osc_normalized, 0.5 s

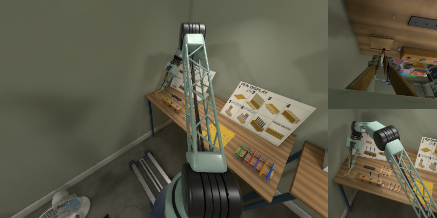R 800 -436 106, 1 61 -79, -100 1 -1, 8. Camera 45 157 684, 58 -47 -67, -63 -78 0

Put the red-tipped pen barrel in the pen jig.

[-0.175, 0.087, 0.192, -0.528, 0.004, 0.004, 1.00]
